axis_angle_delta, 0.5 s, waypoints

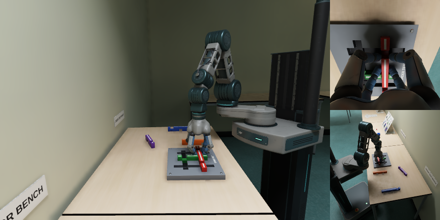R 413 -25 38, 0 1 -100, -32 95 1, 35, tips 0 -27 157, 28 0 157, 0 27 157, -27 0 157. Base. Camera 896 685 409, -40 -89 -20, -91 41 -3

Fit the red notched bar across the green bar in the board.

position: 0.5 -0.2 3.0; rotation: 0.90 -0.44 -0.02 0.7; gripper: 3.9; thumb: 0.0 -0.1 0.0; index: 0.1 0.0 0.0; middle: 0.0 0.3 0.0; ring: -0.1 0.0 0.0
base: 0.0 0.0 0.0
